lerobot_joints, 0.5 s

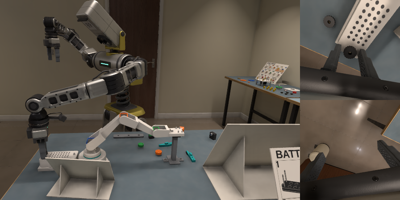R joints -10 119 45 119 -49 101 -132, 292 -279 382, 0 0 -100, 0 100 0, 110. L joints 85 31 -102 67 -88 76 -165, 549 216 63, -1 1 -100, 35 94 0, 37. Torso joints 479. Base. Camera 767 1010 513, -69 -67 -28, -70 71 4
{"right_j1.pos": -10.3, "right_j2.pos": 118.9, "right_j3.pos": 44.9, "right_j4.pos": 119.3, "right_j5.pos": -48.6, "right_j6.pos": 100.7, "right_j7.pos": -132.3, "right_grip.pos": 100, "left_j1.pos": 85.2, "left_j2.pos": 31.5, "left_j3.pos": -102.1, "left_j4.pos": 67.0, "left_j5.pos": -88.1, "left_j6.pos": 75.5, "left_j7.pos": -164.9, "left_grip.pos": 34, "t1.pos": 478.8, "forward.pos": 0.0, "left.pos": 0.0, "turn_left.pos": 0.0}

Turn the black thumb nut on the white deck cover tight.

{"right_j1.pos": -10.3, "right_j2.pos": 118.9, "right_j3.pos": 44.9, "right_j4.pos": 119.3, "right_j5.pos": -48.6, "right_j6.pos": 100.7, "right_j7.pos": -132.3, "right_grip.pos": 100, "left_j1.pos": 85.0, "left_j2.pos": 31.6, "left_j3.pos": -101.6, "left_j4.pos": 66.9, "left_j5.pos": -88.0, "left_j6.pos": 75.6, "left_j7.pos": -127.9, "left_grip.pos": 34, "t1.pos": 478.8, "forward.pos": -0.1, "left.pos": 0.0, "turn_left.pos": 0.0}
